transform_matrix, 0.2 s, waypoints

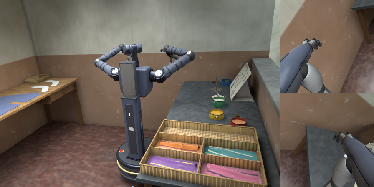R 487 -239 1054, -1 0 -100, 88 -48 -1, 96, tips 15 -36 106, 21 129 107, 4 130 108, -13 131 104, -30 124 84. L 492 260 1076, 0 0 -100, -86 51 0, 96, tips 15 36 107, 21 -130 107, 4 -131 108, -13 -131 104, -31 -125 83. Base. Camera -1800 -893 1630, 85 40 -34, 40 -91 -8
right matrix: 0.478 0.878 -0.010 0.487 0.878 -0.478 -0.001 -0.239 -0.005 -0.008 -1.000 1.054; gripper: 0.096; thumb: 0.015 -0.036 0.106; index: 0.021 0.129 0.107; middle: 0.004 0.130 0.108; ring: -0.013 0.131 0.104; little: -0.030 0.124 0.084
left matrix: -0.509 -0.861 -0.005 0.492 -0.861 0.509 -0.003 0.260 0.005 0.003 -1.000 1.076; gripper: 0.096; thumb: 0.015 0.036 0.107; index: 0.021 -0.130 0.107; middle: 0.004 -0.131 0.108; ring: -0.013 -0.131 0.104; little: -0.031 -0.125 0.083
base: 0.000 0.000 0.000

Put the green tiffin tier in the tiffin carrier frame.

right matrix: 0.475 0.880 -0.007 0.488 0.880 -0.475 -0.003 -0.240 -0.006 -0.005 -1.000 1.053; thumb: 0.015 -0.036 0.107; middle: 0.004 0.131 0.108; ring: -0.012 0.130 0.105; little: -0.030 0.125 0.084
left matrix: -0.509 -0.861 -0.005 0.493 -0.861 0.509 -0.002 0.258 0.004 0.004 -1.000 1.076; thumb: 0.016 0.036 0.107; index: 0.021 -0.129 0.108
base: 0.024 -0.001 -0.111
